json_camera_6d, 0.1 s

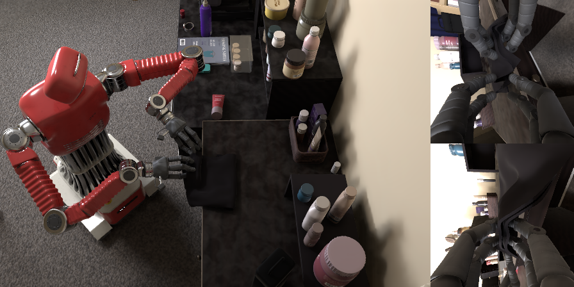R -96 91 1449, 97 -5 25, -18 58 79, 1, tips 18 -6 148, 18 10 148, -18 10 148, -18 -8 148. L -81 20 1492, 67 74 -2, -29 28 91, 20, tips 19 18 147, 18 -18 147, -18 -18 147, -18 18 147. Camera 1300, 0 -56 -83
{"right": {"position": [-0.096, 0.091, 1.449], "rotation": [0.190, 0.810, -0.554, -0.176, 0.583, 0.793], "gripper": 0.001, "thumb": [0.018, -0.006, 0.148], "index": [0.018, 0.010, 0.148], "middle": [-0.018, 0.010, 0.148], "ring": [-0.018, -0.008, 0.148]}, "left": {"position": [-0.081, 0.020, 1.492], "rotation": [-0.679, 0.612, -0.405, -0.289, 0.284, 0.914], "gripper": 0.020, "thumb": [0.019, 0.018, 0.147], "index": [0.018, -0.018, 0.147], "middle": [-0.018, -0.018, 0.147], "ring": [-0.018, 0.018, 0.147]}}

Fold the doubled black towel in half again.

{"right": {"position": [-0.094, 0.087, 1.443], "rotation": [0.190, 0.812, -0.552, -0.208, 0.583, 0.785], "gripper": 0.000, "thumb": [0.018, 0.022, 0.131], "index": [0.018, -0.029, 0.123], "middle": [-0.018, -0.029, 0.123], "ring": [-0.018, 0.029, 0.123]}, "left": {"position": [-0.086, 0.025, 1.496], "rotation": [-0.666, 0.624, -0.408, -0.280, 0.297, 0.913], "gripper": 0.024, "thumb": [0.019, 0.019, 0.147], "index": [0.018, -0.019, 0.147], "middle": [-0.018, -0.019, 0.147], "ring": [-0.018, 0.019, 0.147]}}
